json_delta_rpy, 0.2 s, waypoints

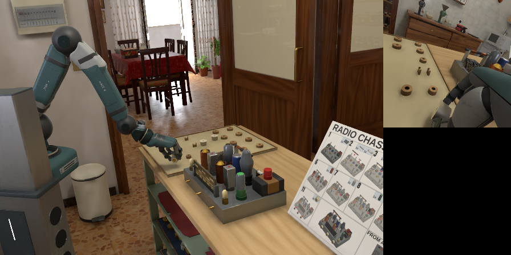R 253 -452 867, 35 -17 -92, -3 -99 17, 12, tips 15 28 124, 15 67 125, 7 44 64. Base. Camera -973 -884 1422, 91 26 -32, 25 -97 -8

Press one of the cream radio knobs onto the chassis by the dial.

{"arm": {"position": {"x": -11.2, "y": -1.6, "z": 14.9}, "rotation": {"roll": 4.4, "pitch": -1.5, "yaw": -4.1}, "grip": 0.00, "thumb": {"thumb_x": 0.9, "thumb_y": 10.5, "thumb_z": -2.3}, "index": {"index_x": 1.2, "index_y": -10.9, "index_z": -3.1}, "middle": {"middle_x": 0.0, "middle_y": 0.7, "middle_z": -1.3}}, "base": {"forward": 0.1, "left": 0.0, "turn_left": 0.0}}
